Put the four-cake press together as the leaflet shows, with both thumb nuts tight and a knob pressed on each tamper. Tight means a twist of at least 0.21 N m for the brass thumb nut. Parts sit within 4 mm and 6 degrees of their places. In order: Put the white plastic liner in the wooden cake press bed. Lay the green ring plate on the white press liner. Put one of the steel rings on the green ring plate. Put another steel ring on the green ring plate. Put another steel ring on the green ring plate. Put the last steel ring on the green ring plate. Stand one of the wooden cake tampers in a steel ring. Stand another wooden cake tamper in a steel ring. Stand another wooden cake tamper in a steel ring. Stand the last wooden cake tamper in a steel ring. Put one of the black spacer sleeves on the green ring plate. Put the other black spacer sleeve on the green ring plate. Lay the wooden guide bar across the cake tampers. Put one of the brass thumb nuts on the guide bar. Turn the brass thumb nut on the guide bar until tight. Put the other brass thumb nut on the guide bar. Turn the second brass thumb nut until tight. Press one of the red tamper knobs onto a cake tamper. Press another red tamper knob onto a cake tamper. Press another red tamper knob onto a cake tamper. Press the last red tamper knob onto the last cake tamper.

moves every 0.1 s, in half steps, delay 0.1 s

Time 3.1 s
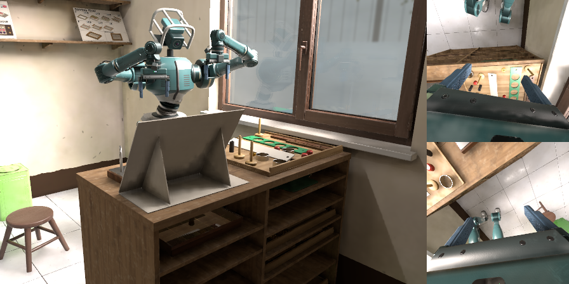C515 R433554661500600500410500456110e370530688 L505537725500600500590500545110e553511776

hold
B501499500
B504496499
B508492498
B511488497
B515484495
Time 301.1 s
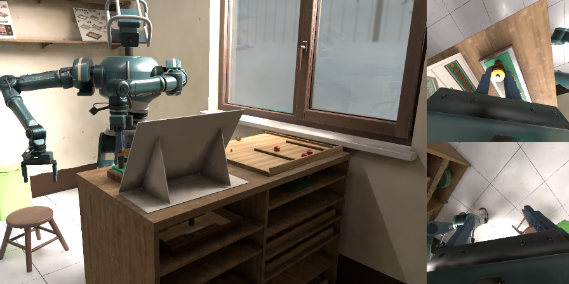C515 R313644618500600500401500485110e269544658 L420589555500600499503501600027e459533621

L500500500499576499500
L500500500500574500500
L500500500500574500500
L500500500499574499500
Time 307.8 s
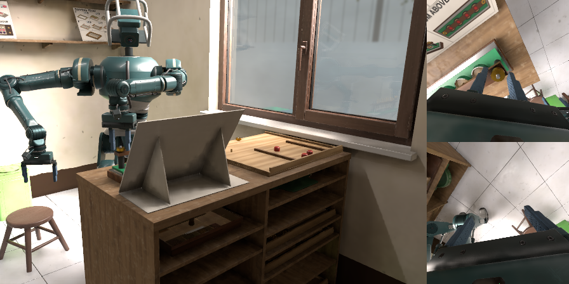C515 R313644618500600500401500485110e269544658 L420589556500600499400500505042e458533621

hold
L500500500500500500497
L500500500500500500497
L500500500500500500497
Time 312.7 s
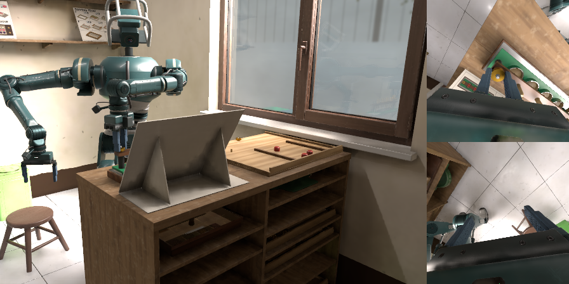C515 R313644618500600500401500485110e269544658 L420589555499600499541502591027e459533621

L500500500499526499500
L500500500500526500500
L500500500500528500500
L500500500500494500500
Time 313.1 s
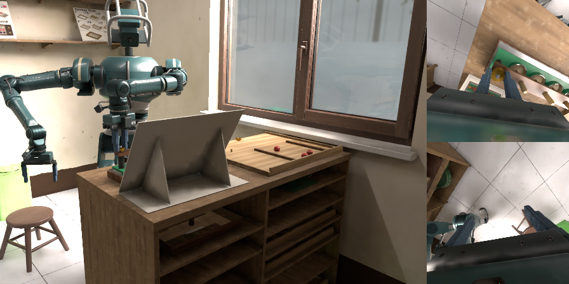C515 R313644618500600500401500485110e269544658 L420589555499600499558502581027e459533621

hold
hold
hold
hold
L500500500500500500515
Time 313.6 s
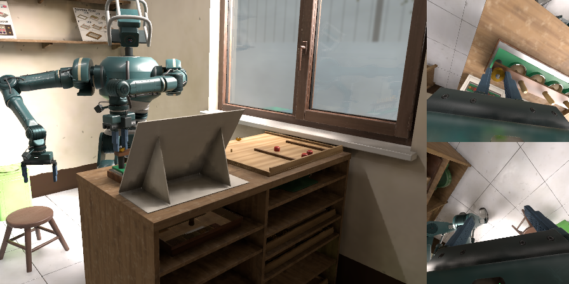C515 R313644618500600500401500485110e269544658 L420589555500600499554501584027e459533621

hold
hold
hold
hold
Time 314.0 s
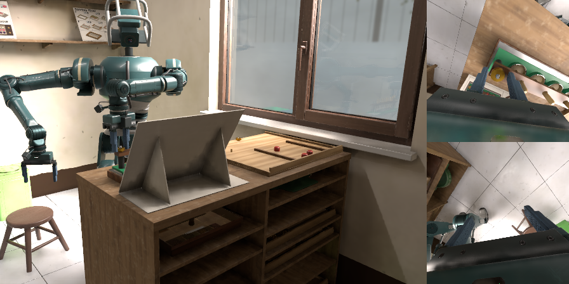C515 R313644618500600500401500485110e269544658 L420589555500600499554501584042e459533621

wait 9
L500500500500494500500
L500500500500472500500
L500500500500450500500
L500500500500440500500
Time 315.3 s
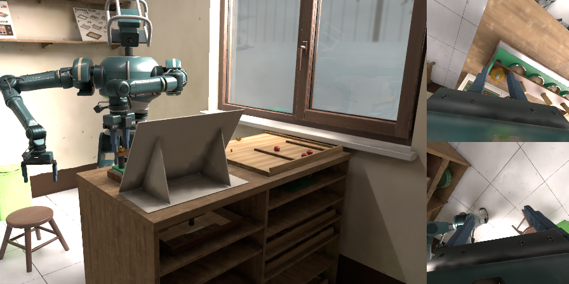C515 R313644618500600500401500485110e269544658 L420589555500600499542501591042e459533621

L500500500500438500500
L500500500501438501500
L500500500500444503500
L500500500500466500500
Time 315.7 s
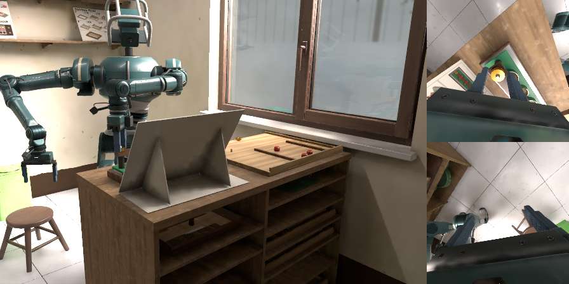C515 R313644618500600500401500485110e269544658 L420589555500600499497501600042e459533621

L500500500500488500500
hold
hold
hold
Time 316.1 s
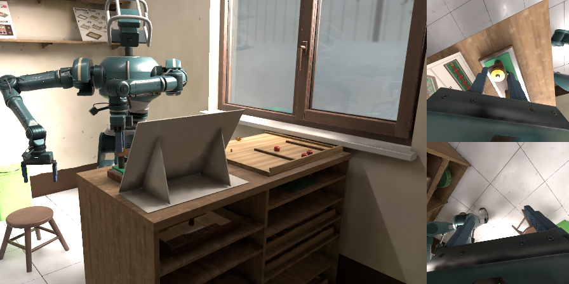C515 R313644618500600500401500485110e269544658 L420589555499600499487501599042e459533621

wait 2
L501500499500500500492
hold
L500500500500500500492
hold
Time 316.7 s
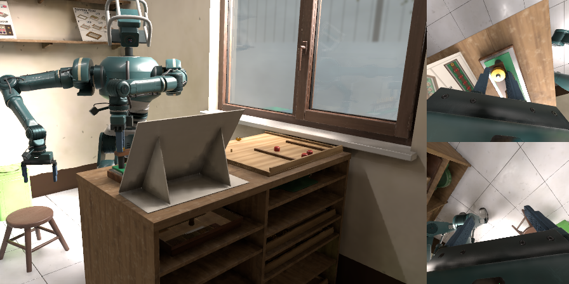C515 R313644618500600500401500485110e269544658 L420589555499600499487501599034e459533621

L500500500500500500492
hold
hold
hold
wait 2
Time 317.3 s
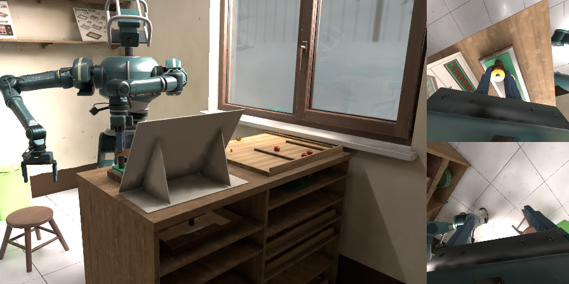C515 R313644618500600500401500485110e269544658 L420589555499600499487501599028e459533621

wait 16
L500500500500502500500
L500500500500510500500
L500500500500520500500
L500500500499524499500
L500500500499524499500
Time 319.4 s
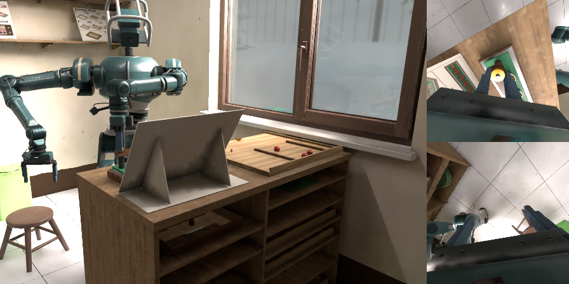C515 R313644618500600500401500485110e269544658 L420589555499600499494501600028e459533621

L500500500500522500500
L500500500500522500500
L500500500500516500500
L500500500500512500500
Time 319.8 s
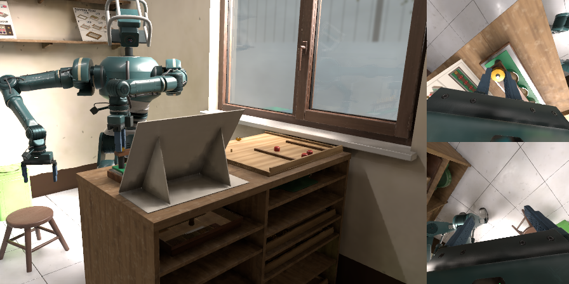C515 R313644618500600500401500485110e269544658 L420589555500600499510501600028e459533621

L500500500500510500500
L500500500500508500500
L500500500500508500500
L500500500500508500500
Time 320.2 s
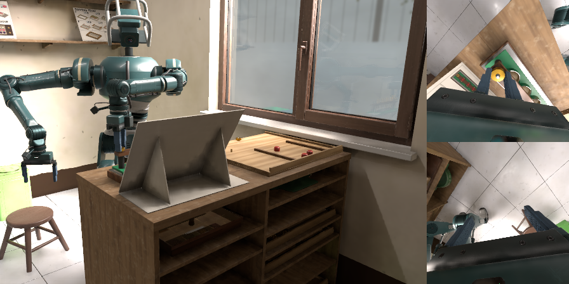C515 R313644618500600500401500485110e269544658 L420589555500600499517501599028e459533621

L500500500500508500500
L500500500500510500500
L500500500500510500500
L500500500500510500500
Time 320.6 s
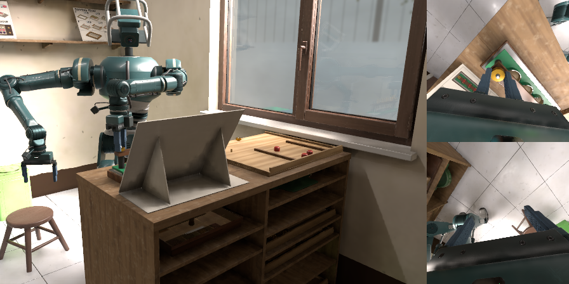C515 R313644618500600500401500485110e269544658 L420589555499600499522501597028e459533621

L500500500500508500500
L500500500500508500500
L500500500500508500500
L500500500500510500500
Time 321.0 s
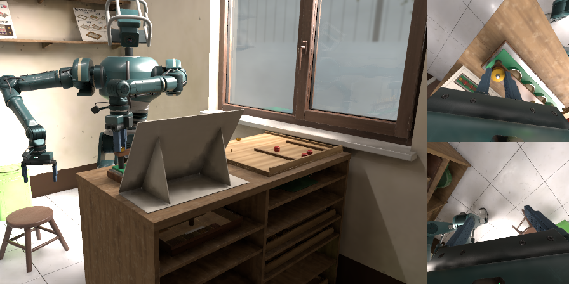C515 R313644618500600500401500485110e269544658 L420589555499600499527501596028e459533621

L500500500500510500500
L500500500500508500500
L500500500500508500500
L500500500499510499500
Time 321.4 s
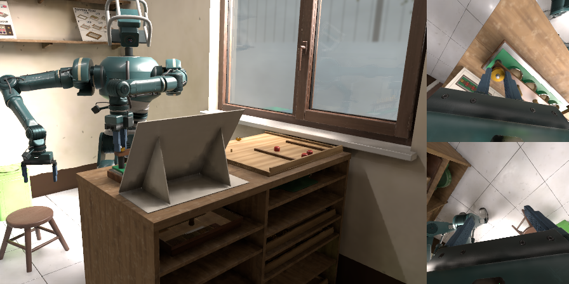C515 R313644618500600500401500485110e269544658 L420589555499600499532501595028e459533621

L500500500499510499500
L500500500500510500500
L500500500500508500500
L500500500500508500500
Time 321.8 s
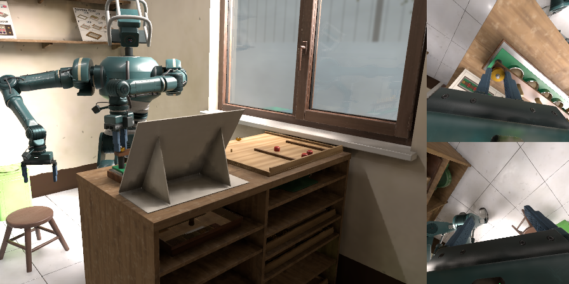C515 R313644618500600500401500485110e269544658 L420589555500600499538501593028e459533621

L500500500500510500500
L500500500500510500500
L500500500500508500500
L500500500500508500500
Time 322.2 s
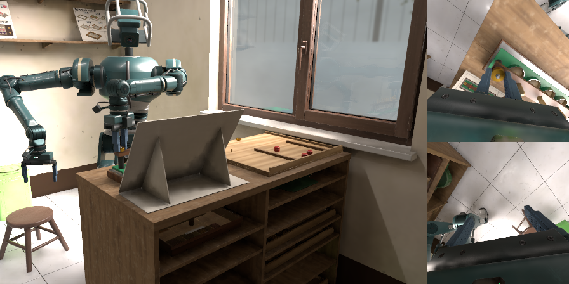C515 R313644618500600500401500485110e269544658 L420589555500600499542501591028e459533621

L500500500500510500500
L500500500500510500500
L500500500500510500500
L500500500500508500500
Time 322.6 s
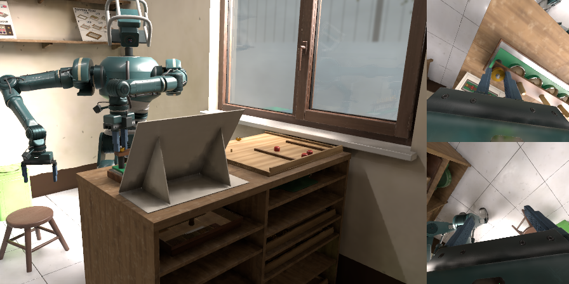C515 R313644618500600500401500485110e269544658 L420589555499600499548501588028e459533621

L500500500500508500500
L500500500500510500500
L500500500500510500500
L500500500500508500500
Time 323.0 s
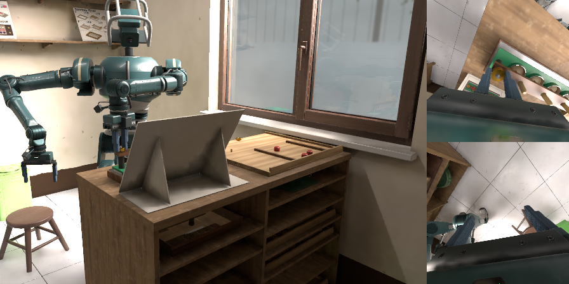C515 R313644618500600500401500485110e269544658 L420589555499600499552501586028e459533621

L500500500500508500500
L500500500500510500500
L500500500500510500500
L500500500500510500500
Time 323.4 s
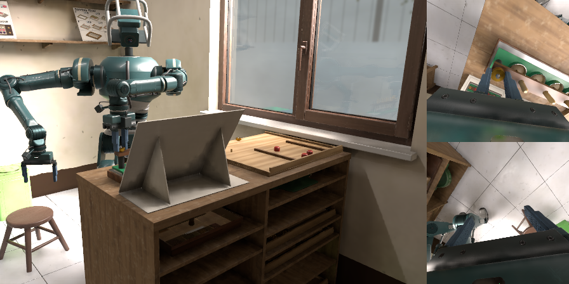C515 R313644618500600500401500485110e269544658 L420589555499600499556501583028e459533621

L500500500500510500500
L500500500500510500500
L500500500500508500500
L500500500500508500500
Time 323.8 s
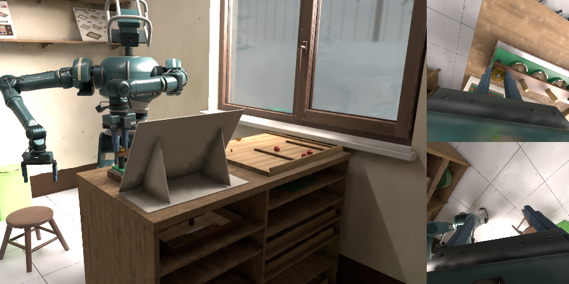C515 R313644618500600500401500485110e269544658 L420589555499600499561501579028e459533621

L500500500500510500500
L500500500500510500500
L500500500500510500500
L500500500500508500500
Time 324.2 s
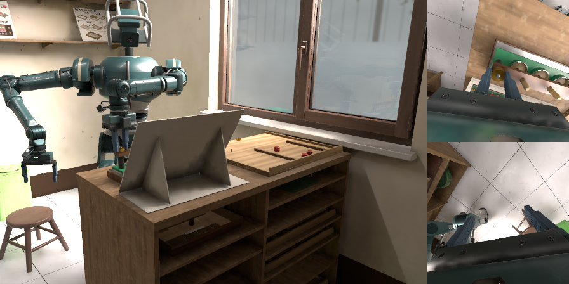C515 R313644618500600500401500485110e269544658 L420589555499600499565501576028e459533621

L500500500499508499500
L500500500499510499500
L500500500500510500500
L500500500500510500500
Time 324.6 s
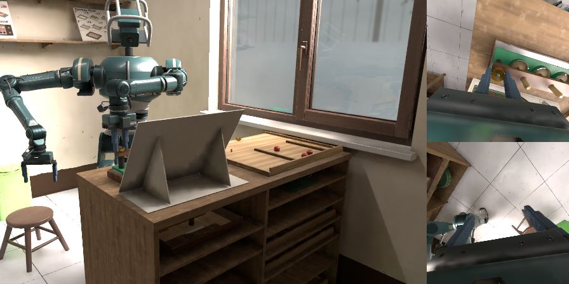C515 R313644618500600500401500485110e269544658 L420589555499600498569502572028e459533621

L500500500500510500500
L500500500500510500500
L500500500500508500500
L500500500500508500500
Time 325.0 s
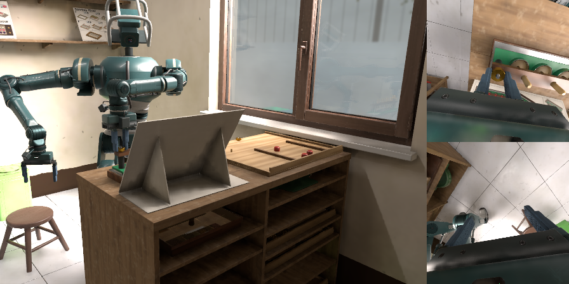C515 R313644618500600500401500485110e269544658 L420589555499600499573501569028e459533621

hold
L500500500500504500500
hold
hold
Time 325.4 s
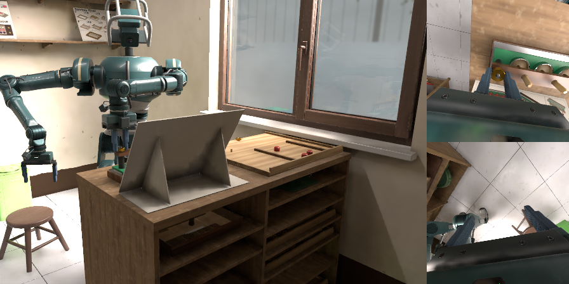C515 R313644618500600500401500485110e269544658 L420589555499600499575501566028e459533621

L500500500500508500500
L500500500500532500500
L500500500499558499500
L500500500499570499500
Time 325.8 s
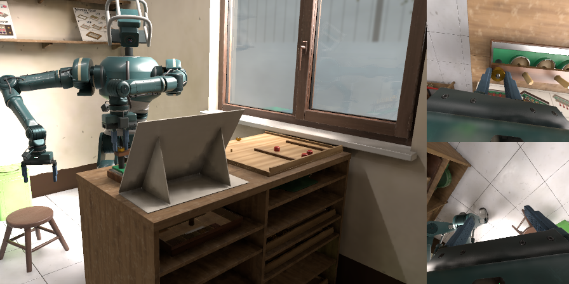C515 R313644618500600500401500485110e269544658 L420589555499600499587501549029e459533621

L500500500500572500500
L500500500500570500500
L500500500499564499500
L500500500499540499500
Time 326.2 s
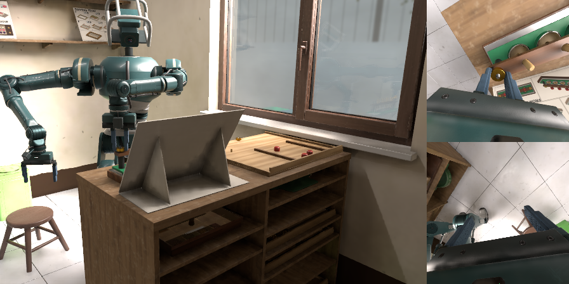C515 R313644618500600500401500485110e269544658 L419589556499600498600501501028e459533621

hold
hold
L500500500500500500515
hold
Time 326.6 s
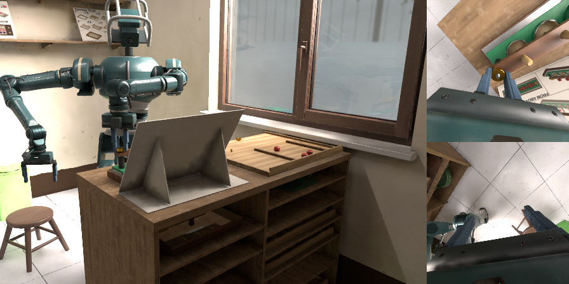C515 R313644618500600500401500485110e269544658 L419589556499600498600501496030e459533621

hold
hold
hold
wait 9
L500500500500494500500
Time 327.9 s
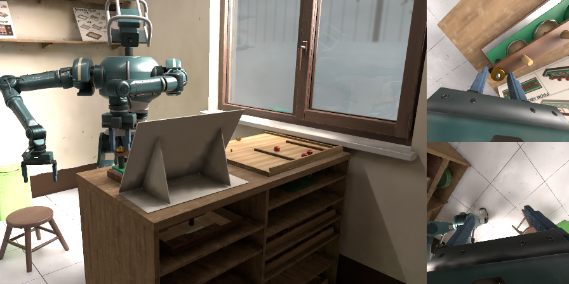C515 R313644618500600500401500485110e269544658 L419589556499600498600501496042e459533621

L500500500500472500500
L500500500500450500500
L500500500500440500500
L500500500501438501500
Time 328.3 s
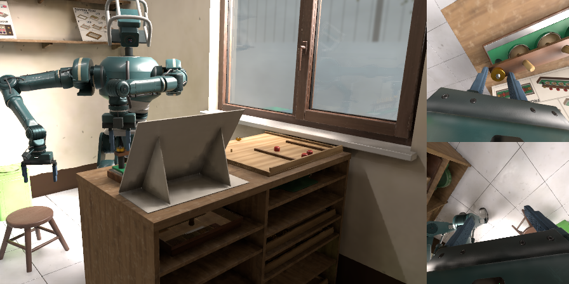C515 R313644618500600500401500485110e269544658 L419589556500600498598501521042e459533621

L500500500501438501500
L501500501500438500500
L501500501500438500500
L501500499499438501500
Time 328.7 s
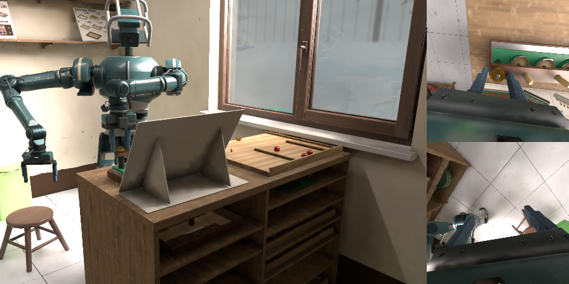C515 R313644618500600500401500485110e269544658 L420589556500600499574501567042e459533621

L500500500499438501500
L500500500500438500500
L500500500501438501500
L500500500501438501500
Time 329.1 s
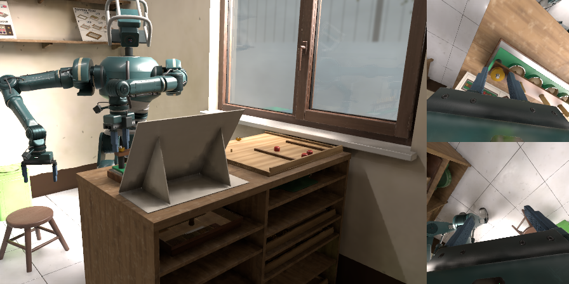C515 R313644618500600500401500485110e269544658 L420589555500600498536501593042e459533621

L501500501500438500500
L500500500500438500500
L500500500500438500500
L500500500500438500500
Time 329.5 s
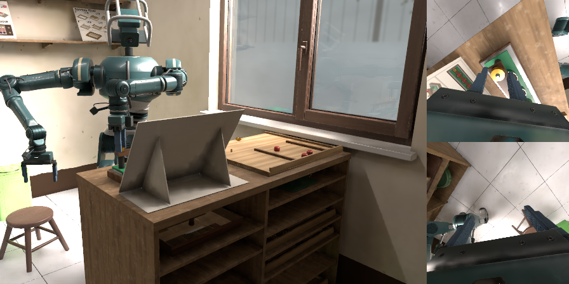C515 R313644618500600500401500485110e269544658 L420589556500600499490501600042e459533621

L500500500500438500500
L500500500499438501500
L500500500500438503500
L500500500501438501500
